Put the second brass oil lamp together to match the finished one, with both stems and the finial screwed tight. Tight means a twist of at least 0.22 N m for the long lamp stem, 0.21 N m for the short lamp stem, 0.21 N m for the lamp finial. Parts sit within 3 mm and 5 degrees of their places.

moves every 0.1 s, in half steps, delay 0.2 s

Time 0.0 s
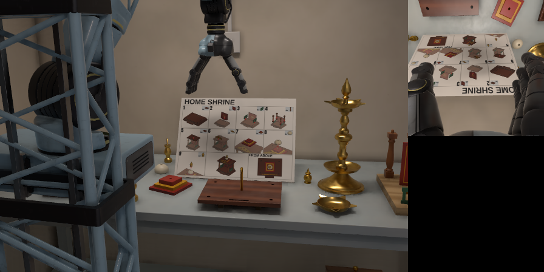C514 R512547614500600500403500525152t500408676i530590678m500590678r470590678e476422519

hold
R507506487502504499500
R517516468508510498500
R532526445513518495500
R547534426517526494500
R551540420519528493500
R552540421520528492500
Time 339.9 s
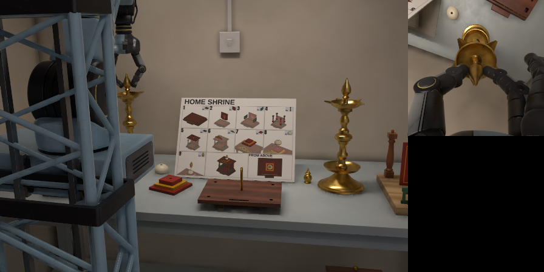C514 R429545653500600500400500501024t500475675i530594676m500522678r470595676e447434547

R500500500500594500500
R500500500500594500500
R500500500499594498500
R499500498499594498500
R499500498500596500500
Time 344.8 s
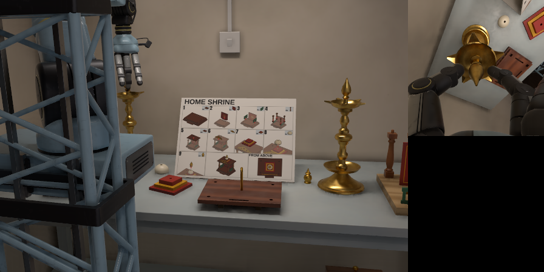C514 R428545654500600500545500411043t500466676i530625657m500532678r470625657e406438546

R498498501500404500500
R498498501500404500500e526490498
R502498499500406500500
R501500497500406500500
R502500499501404502500
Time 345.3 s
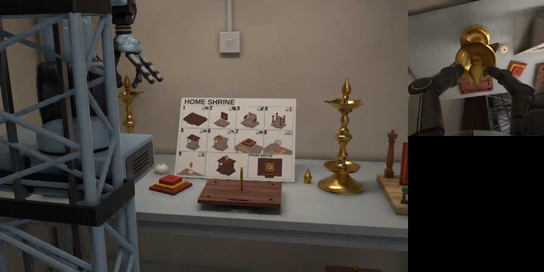C514 R428545654500600500597500477043t500466676i530625657m500532678r470625657e414435546

R500500500501404502500
R500500500500404500500
R497500499500406500500
R500498500500406500500
R502498499500404500500
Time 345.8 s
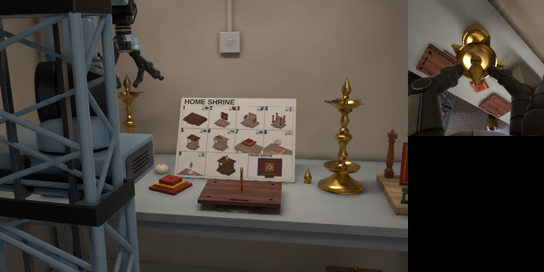C514 R427545653500600500580500559043t500466676i530625657m500532678r470625657e422433546

R502500499500404500500
R500500500498406501500
R500500500498406501500
R500500500500404500500
R500500500500404500500
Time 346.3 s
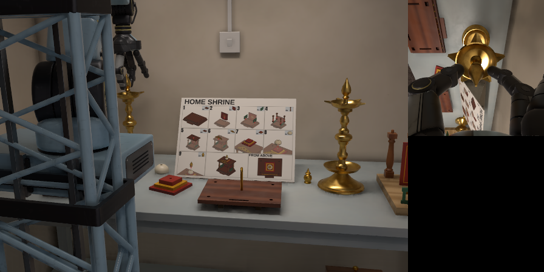C514 R428545653500600500507500600043t500466676i530625657m500532678r470625657e431433546

R500498500500406500500
R503500501500406500500
R502500499500404500500
R502498499498404501500
R500498500498404501500
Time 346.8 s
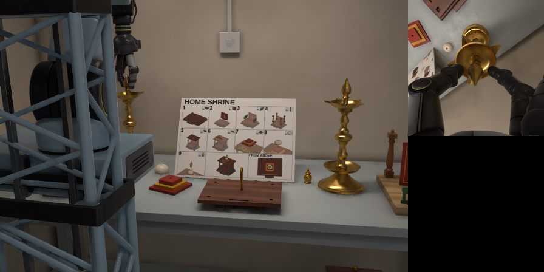C514 R428545653501600500428500569043t500466676i530625657m500532678r470625657e439433546

R501500502500406500500
R502500499500406500500
R502500499500404500500
R500500500500404500500
R500500500500408500500
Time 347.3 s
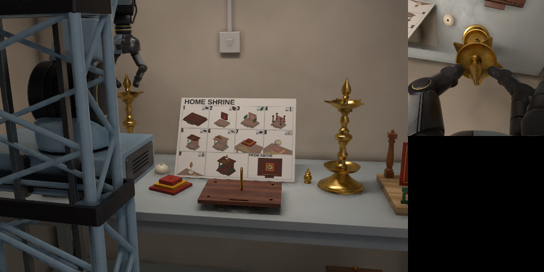C514 R429545653501600500401501489043t500466676i530625657m500532678r470625657e448434547

R500500500500420500500e521506502
R500500500499438503500
R498500501498466501500
R500500500500488500500
hold
